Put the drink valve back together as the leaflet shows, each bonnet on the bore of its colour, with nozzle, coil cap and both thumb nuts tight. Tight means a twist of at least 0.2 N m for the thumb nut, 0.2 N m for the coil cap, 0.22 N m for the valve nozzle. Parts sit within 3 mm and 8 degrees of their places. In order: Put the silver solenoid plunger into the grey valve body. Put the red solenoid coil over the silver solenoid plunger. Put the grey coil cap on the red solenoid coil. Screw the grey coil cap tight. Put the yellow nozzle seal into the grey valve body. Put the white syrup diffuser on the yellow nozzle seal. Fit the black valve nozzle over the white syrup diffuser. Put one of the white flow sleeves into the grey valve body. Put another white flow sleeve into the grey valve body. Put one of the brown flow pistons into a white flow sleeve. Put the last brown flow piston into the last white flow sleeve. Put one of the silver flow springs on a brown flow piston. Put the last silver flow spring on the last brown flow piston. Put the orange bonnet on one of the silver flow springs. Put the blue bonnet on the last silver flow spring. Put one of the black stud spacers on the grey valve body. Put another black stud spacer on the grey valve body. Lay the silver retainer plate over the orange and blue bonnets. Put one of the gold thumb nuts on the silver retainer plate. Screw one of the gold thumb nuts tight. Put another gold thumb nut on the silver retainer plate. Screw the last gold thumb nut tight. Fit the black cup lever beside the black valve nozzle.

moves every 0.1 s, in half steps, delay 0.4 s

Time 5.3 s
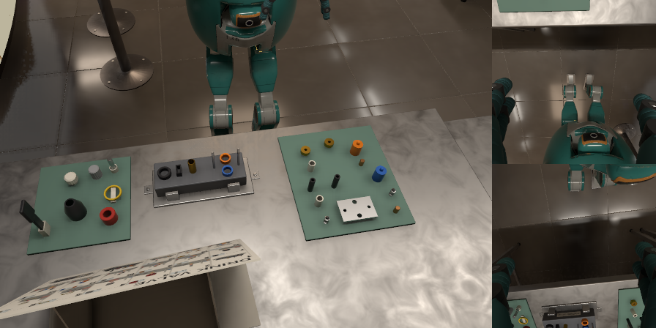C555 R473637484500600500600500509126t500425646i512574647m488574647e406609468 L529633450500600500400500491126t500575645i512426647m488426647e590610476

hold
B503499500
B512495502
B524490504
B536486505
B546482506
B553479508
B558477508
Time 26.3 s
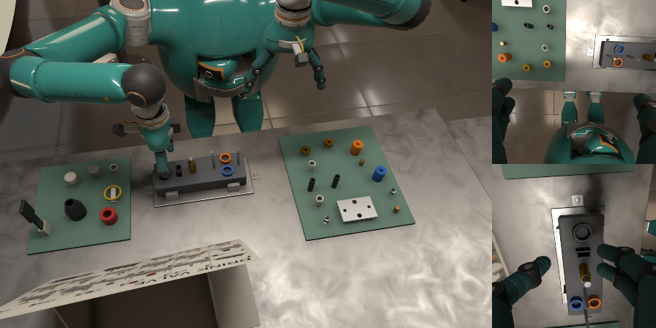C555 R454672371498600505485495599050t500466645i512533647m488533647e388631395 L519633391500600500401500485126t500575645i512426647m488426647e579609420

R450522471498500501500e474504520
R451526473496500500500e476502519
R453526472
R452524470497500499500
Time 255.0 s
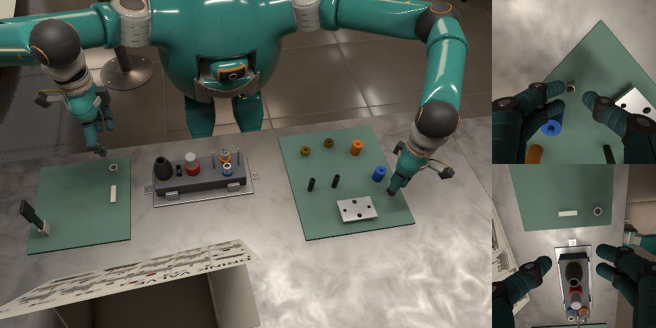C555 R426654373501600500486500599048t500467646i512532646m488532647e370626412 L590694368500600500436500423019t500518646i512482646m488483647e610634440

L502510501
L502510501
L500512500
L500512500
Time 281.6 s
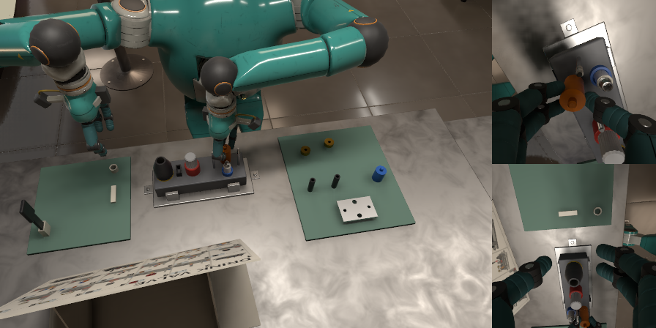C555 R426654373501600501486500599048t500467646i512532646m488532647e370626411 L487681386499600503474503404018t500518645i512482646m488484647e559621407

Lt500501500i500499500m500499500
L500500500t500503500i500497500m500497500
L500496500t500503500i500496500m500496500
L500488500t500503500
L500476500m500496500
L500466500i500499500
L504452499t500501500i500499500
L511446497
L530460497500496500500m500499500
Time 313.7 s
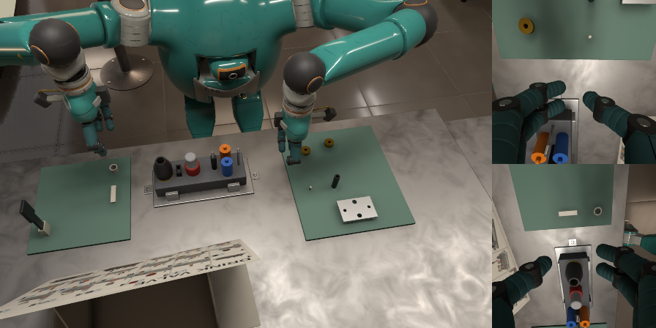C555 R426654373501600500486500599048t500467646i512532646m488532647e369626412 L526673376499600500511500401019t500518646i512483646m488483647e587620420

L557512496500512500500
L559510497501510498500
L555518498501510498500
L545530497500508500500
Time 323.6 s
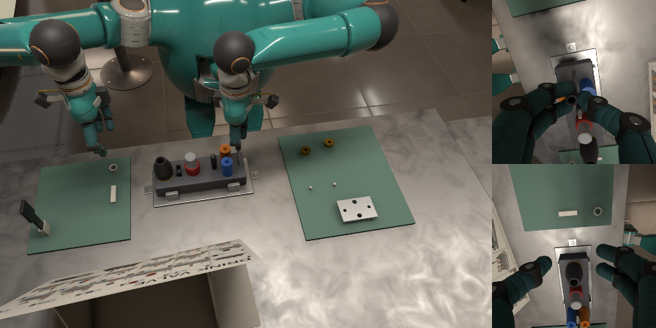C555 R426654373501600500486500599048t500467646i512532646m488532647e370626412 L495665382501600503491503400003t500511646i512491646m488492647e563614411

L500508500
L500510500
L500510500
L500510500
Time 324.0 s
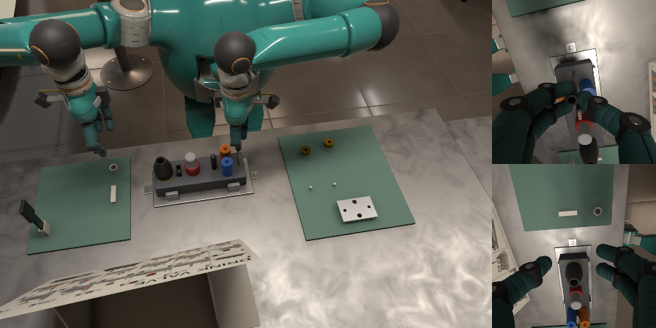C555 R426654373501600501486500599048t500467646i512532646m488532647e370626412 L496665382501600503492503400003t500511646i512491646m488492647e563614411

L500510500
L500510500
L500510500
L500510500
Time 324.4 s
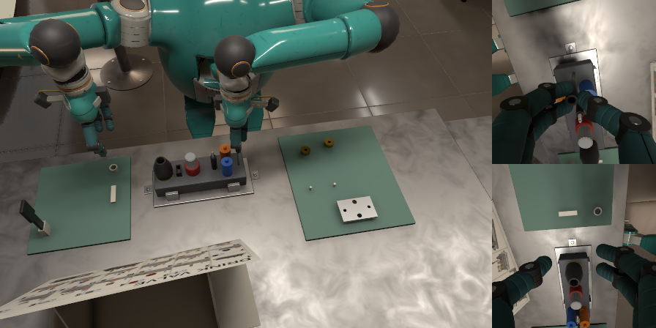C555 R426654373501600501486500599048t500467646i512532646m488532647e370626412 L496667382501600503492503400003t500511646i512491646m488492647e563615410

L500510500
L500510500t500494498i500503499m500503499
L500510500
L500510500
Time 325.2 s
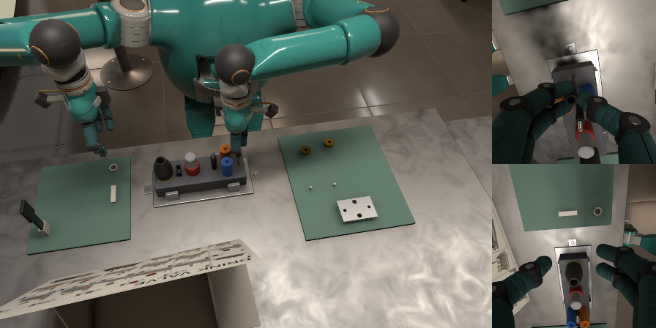C555 R426654373501600501486500599048t500467646i512532646m488532647e370626412 L496672382501600503492503400003t500511646i512491647m488491647e563617410

L500510500
L500510500
L500510500
L500510500
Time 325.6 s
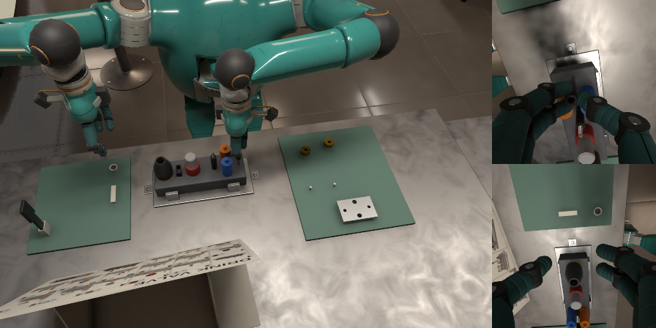C555 R426654373501600501486500599048t500467646i512532646m488532647e370626412 L496674382501600503492503400003t500511646i512490647m488491647e564619409

hold
hold
hold
Lt500497499i500502499m500502499
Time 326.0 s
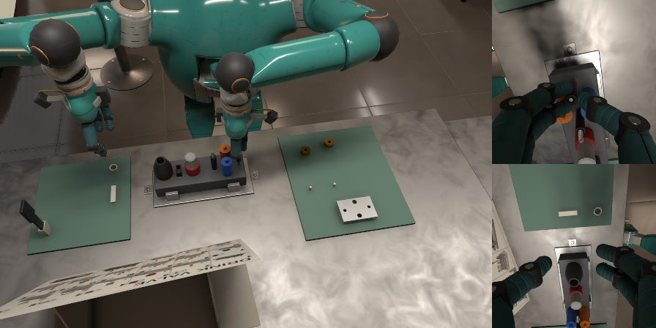C555 R426654373501600501486500599048t500467646i512532646m488532647e370626412 L496676382501600503492503400003t500511646i512490647m488491647e564620409

Lt500501500i500501500m500501500
Lt500502500i500499500m500499500
Lt500503500i500497500m500497500
Lt500503500i500496500m500496500
Lt500507500i500491500m500490500
Lt500514499i500483499m500482499
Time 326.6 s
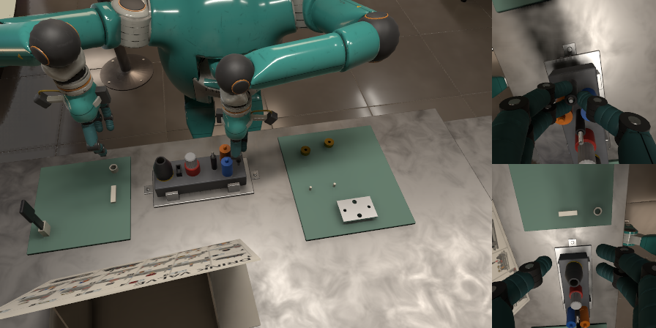C555 R426654373501600501486500599048t500467646i512532646m488532647e370626412 L496677382501600503492503400005t500512646i512490647m488491647e564620409

Lt500520499i500478499m500478499
Lt500524500i500475500m500476500
Lt500526500i500474500m500475500
Lt500526500i500474500m500474500
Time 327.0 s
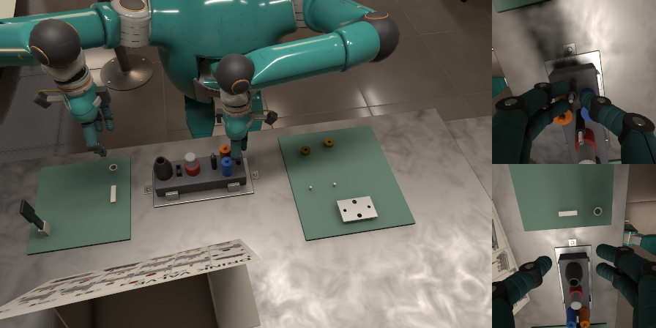C555 R426654373501600500486500599048t500467646i512532646m488532647e370626412 L496677382501600503492503400017t500518646i512484647m488484647e564620409

Li500483499
Lm500490499
Li500497500
hold
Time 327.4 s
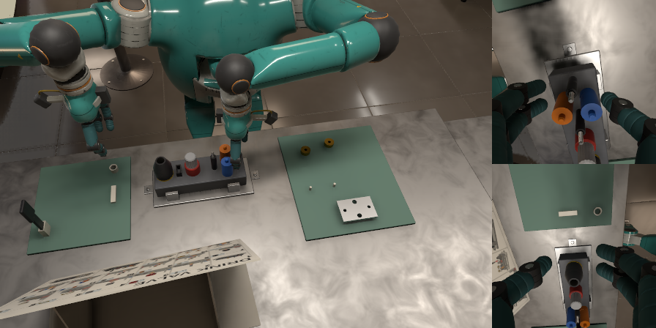C555 R426654373501600501486500599048t500467646i512532646m488532647e370626412 L496677382501600503492503400076t500547646i512454647m488455647e564620409

hold
hold
hold
hold
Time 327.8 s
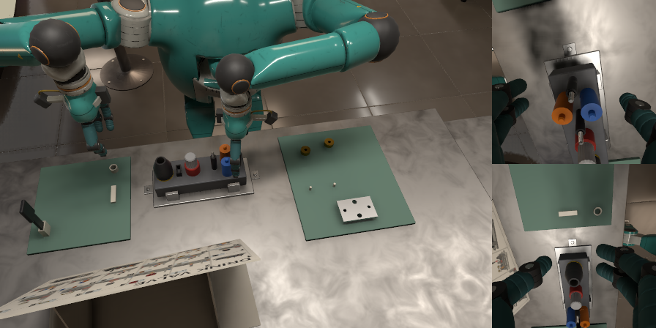C555 R426654373501600501486500599048t500467646i512532646m488532647e370626412 L496677382501600503492503400102t500560646i512441646m488441647e564620409

hold
L500498500
L500492500
L500482500
L500470500
L511464497500504500500
L528466490500512500500
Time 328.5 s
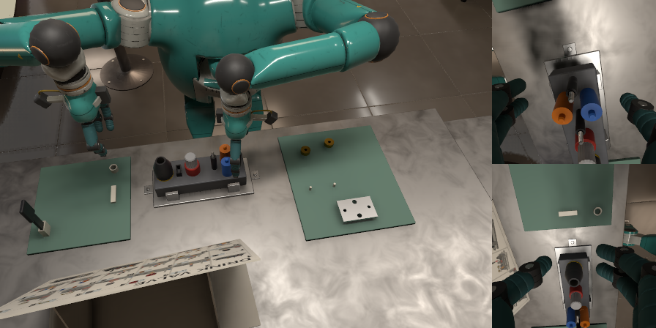C555 R426654373501600501486500599048t500467646i512532646m488532647e370626412 L496676382501600503492503400102t500560646i512441647m488441647e564619409

L544476484499520502500
L554490481499528502500
L558500480500532500500
L561502479500532500500
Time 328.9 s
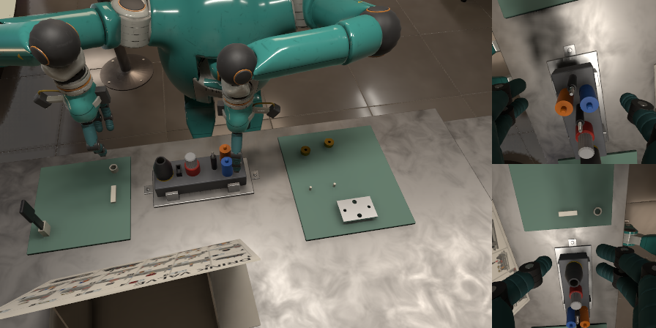C555 R426654373501600500486500599048t500467646i512532646m488532647e370626412 L497670381501600503489503401102t500560646i512441647m488441647e564617410

L561506479500532500500
L558512480500532500500
L558516482500532500500
L558514482500532500500e533508516
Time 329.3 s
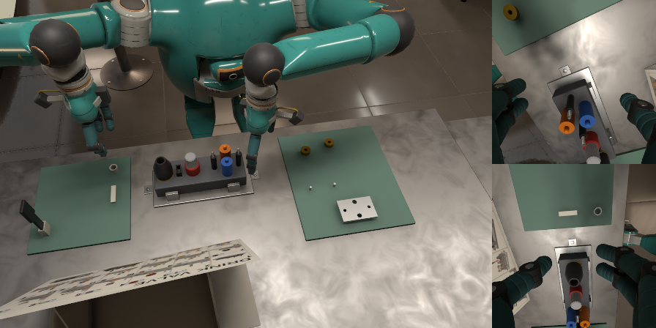C555 R426654373501600500486500599048t500467646i512532646m488532647e369626412 L511668376501600502466502406102t500560646i512441647m488441647e574619413

L558516480500532500500
L556516479498532499500
L558518480498532499500
L559518478499532502500
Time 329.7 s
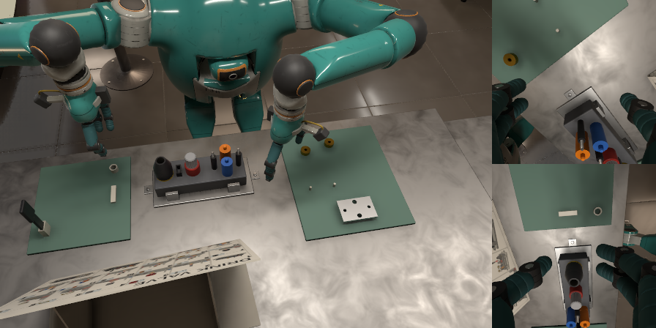C555 R426654373501600501486500599048t500467646i512532646m488532647e369626412 L524671372501600502444502417102t500560646i512441647m488441647e582623416

L559518478499530502500
L556518479500532500500
L556518479500532500500
L558516480498532499500
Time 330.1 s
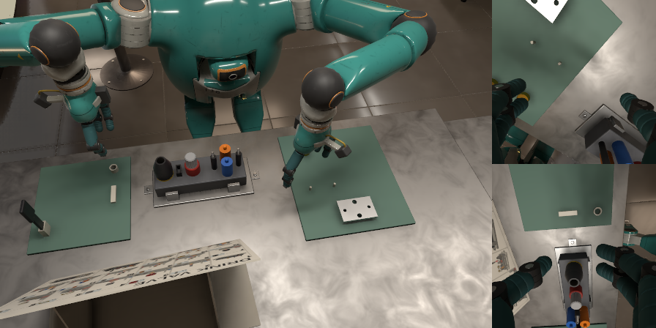C555 R426654373501600500486500599048t500467646i512532646m488532647e370626412 L536674368500600501426501433103t500560646i512441647m488441647e589626419

L558516480498532499500
L556516479500532500500
L556518479499532502500
L556518479498532501500
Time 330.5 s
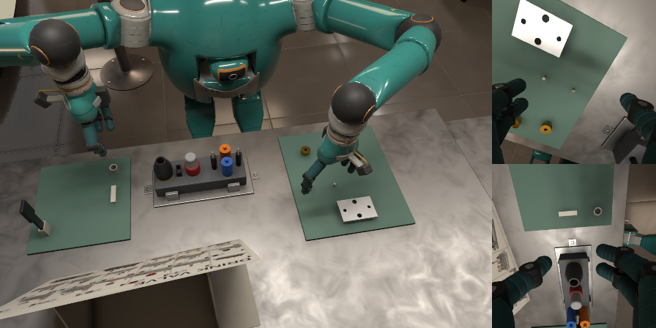C555 R426654373501600500486500599048t500467646i512532646m488532647e370626412 L549678363500600501412501452102t500560646i512441647m488441647e593630421

L551526484498528499500
L539540489500520500500
L523548492500510500500
L507544496
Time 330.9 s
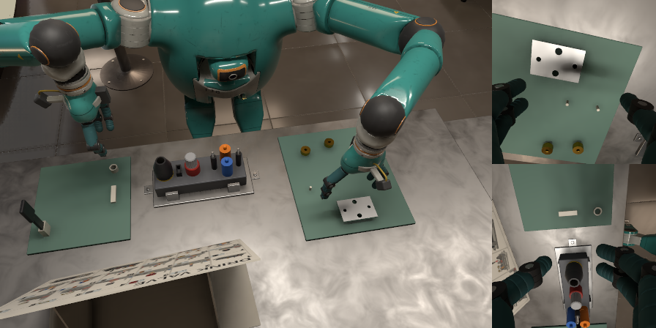C555 R426654373501600500486500599048t500467646i512532646m488532647e370626412 L561682358500600500403500475102t500560646i512441647m488441647e597633423

L500532500
L498520501
L500512500
hold
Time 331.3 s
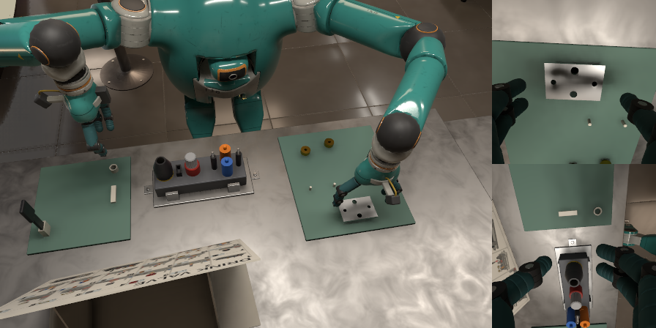C555 R426654373501600501486500599048t500467646i512532646m488532647e370626412 L567691357500600500401500484103t500560646i512441647m488441647e598637424

hold
hold
L500500500
L500502500
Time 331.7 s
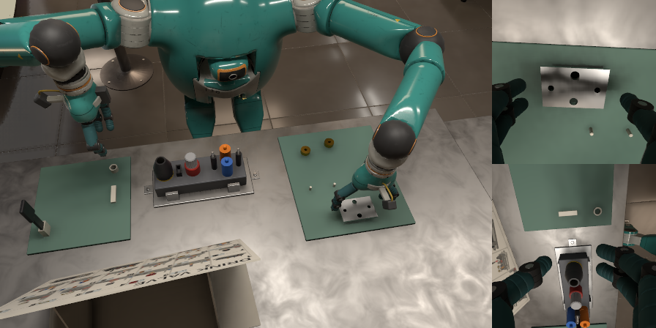C555 R426654373501600500486500599048t500467646i512532646m488532647e370626412 L567694357500600500401500484103t500560646i512441647m488441647e599638424

L500506500
L500510500
L500512500
L500512500e500498500
L500512500
L500510500
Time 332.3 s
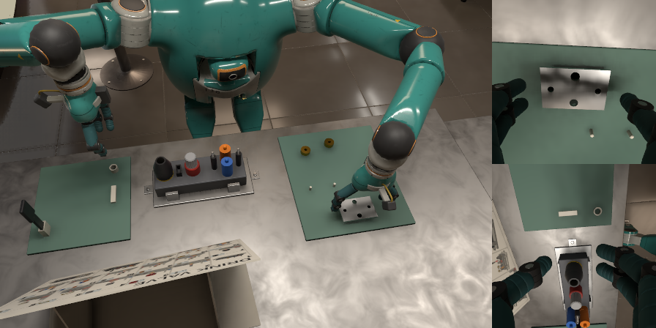C555 R426654373501600501486500599048t500467646i512532646m488532647e370626412 L567695357500600500401500484103t500560646i512441647m488441647e599639424

L499510502
L498512501
L500512500
L500508500
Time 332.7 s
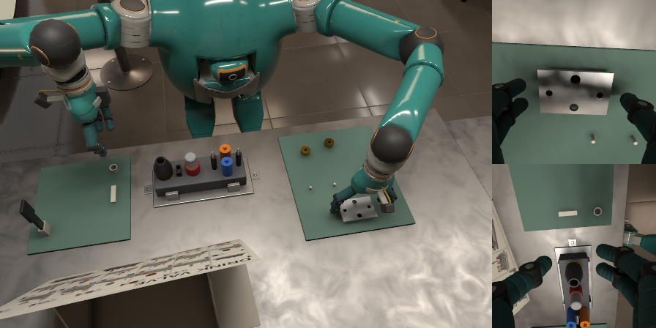C555 R426654373501600501486500599048t500467646i512532646m488532647e370626411 L567698357500600500401500484103t500560646i512441647m488441647e599639424

L500504500
hold
hold
hold
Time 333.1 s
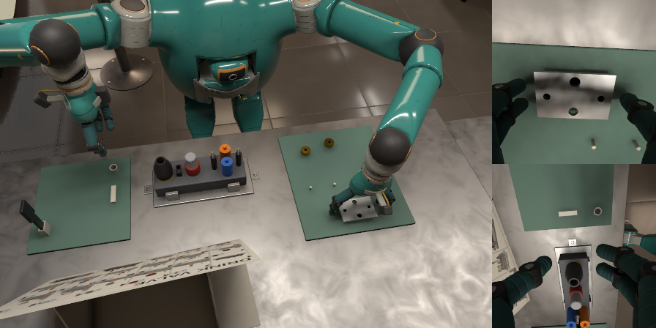C555 R426654373501600500486500599048t500467646i512532646m488532647e370626411 L567700357500600500401500484103t500560646i512441647m488441647e599640424

Lt500495500i500505500m500505500
hold
Lm500505500
Lt500498500i500505500m500505500
Li500505500m500505500
Lt500498500i500505500m500505500
Lt500497500i500505500m500505500
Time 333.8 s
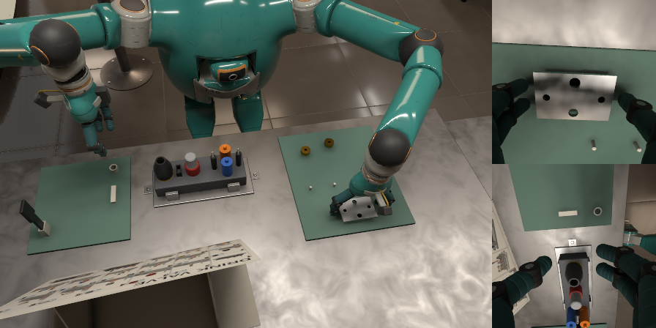C555 R426654373501600501486500599048t500467646i512532646m488532647e370626411 L567700357500600500401500484094t500556646i512445647m488445646e599640424

Lt500496500i500505500m500505500
Lt500496500i500505500m500505500
Lt500496500i500505500m500505500
Lt500499500i500501500m500502500
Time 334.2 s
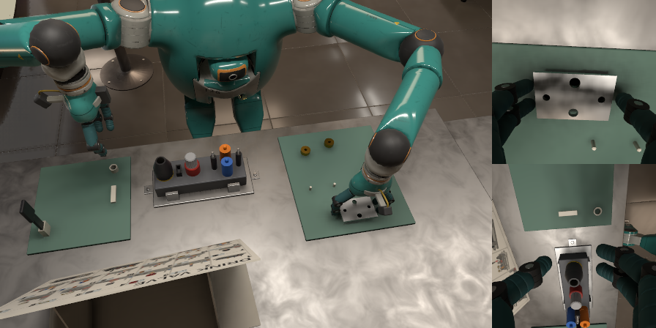C555 R426654373501600501486500599048t500467646i512532646m488532647e370626411 L567700357500600500401500484087t500554646i512450647m488450646e599640424

Lt500494500i500504500m500504500
Lt500489500i500507500m500508500
Lt500488500i500509500m500509500
Lt500487500i500511500m500511500
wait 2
L500498500
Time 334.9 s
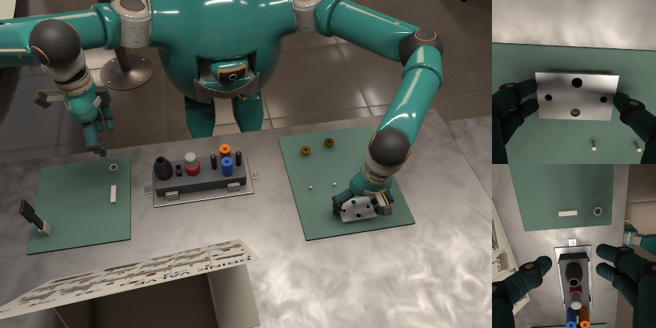C555 R426654373501600500486500599048t500467646i512532646m488532647e370626411 L567700357500600500401500484079t500551646i512455647m488455647e599640424

L500492500
L500484500
L500478500
L500470500
L498462499
L493456502
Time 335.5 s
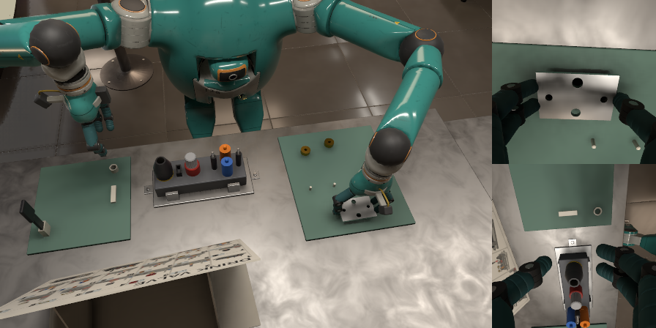C555 R426654373501600501486500599048t500467646i512532646m488532647e370626411 L567699357500600500401500484079t500551646i512455647m488455647e599640424

L484456506
L467462511
L456474514
L452480515
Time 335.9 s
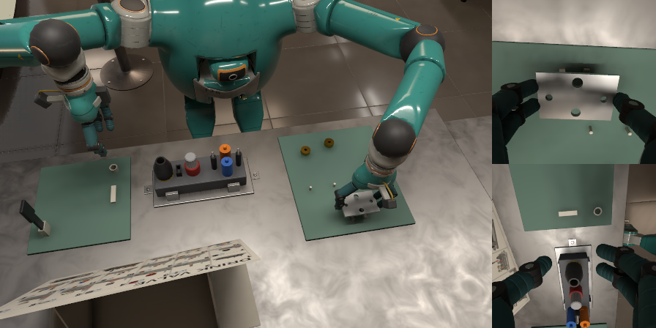C555 R426654373501600501486500599048t500467646i512532646m488532647e370626411 L566691357500600500401500484079t500551646i512455647m488455647e599637424

L452482515
L451484517
L449484516
L450482514
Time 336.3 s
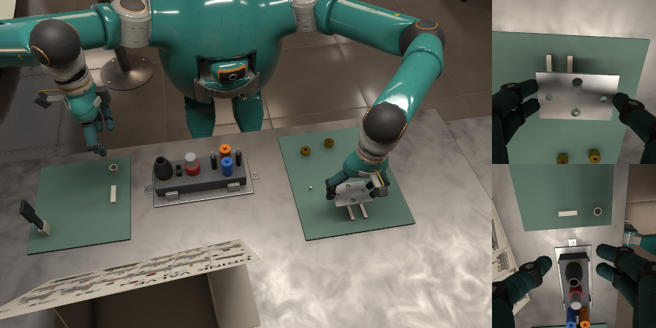C555 R426654373501600501486500599048t500467646i512532646m488532647e370626411 L559685359500600500401500484079t500551646i512455647m488455647e597634424

L452482515e482482490
L452482515500500500500
L451482517
L451484517
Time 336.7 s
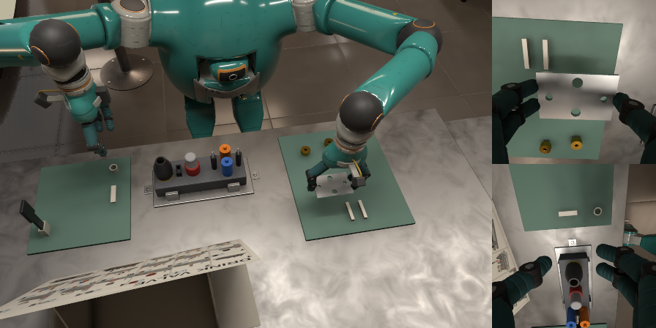C555 R426654373501600501486500599048t500467646i512532646m488532647e370626411 L547681363500600500401500484079t500551646i512455647m488455647e593632421

L449482516
L452482515
L452482515
L452482515
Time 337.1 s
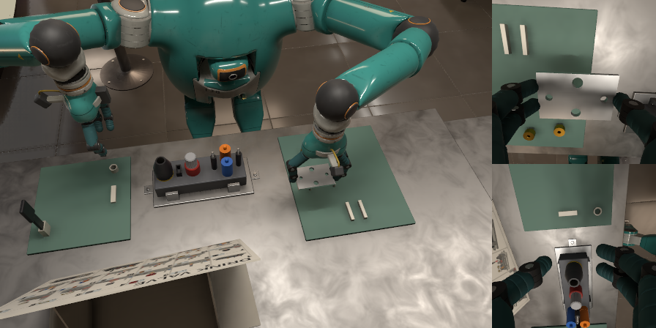C555 R426654373501600501486500599048t500467646i512532646m488532647e370626411 L538677366500600500401500484079t500551646i512455647m488455647e590629419

L451482517
L449482516
L449486516
L449488516
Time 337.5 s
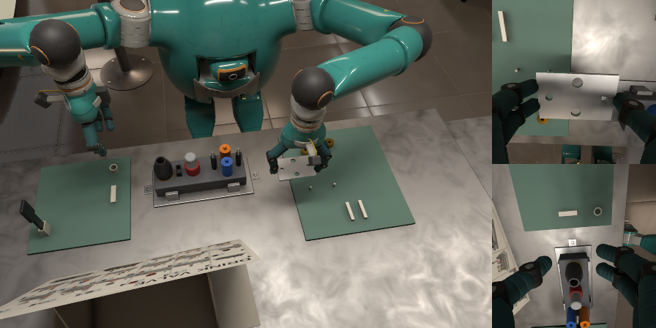C555 R426654373501600501486500599048t500467646i512532646m488532647e370626411 L526673370500600500401500484079t500551646i512455647m488455647e584626415

L449492516
L449496516
L447498516
L447500516
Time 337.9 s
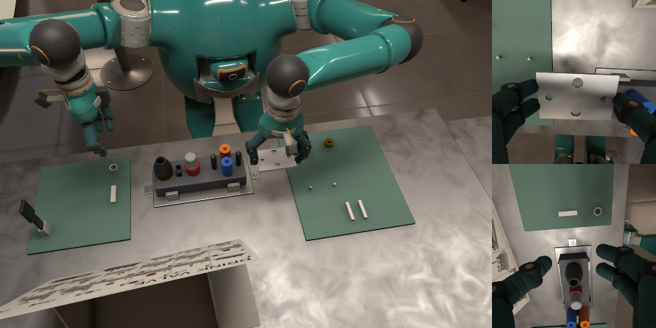C555 R426654373501600501486500599048t500467646i512532646m488532647e370626411 L516670373500600500401500484079t500551646i512455647m488455647e579625413

L449500516
L449500516
L449500516e462488493
L454500513
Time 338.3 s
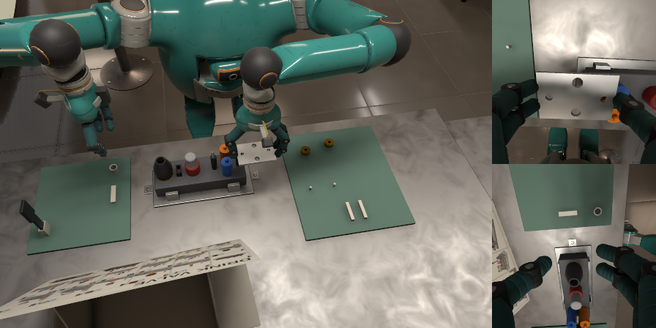C555 R426654373501600501486500599048t500467646i512532646m488532647e370626411 L505669377500600500401500484079t500551646i512455647m488455647e571623410

L464502510
L475508507
L488514505
L497514503
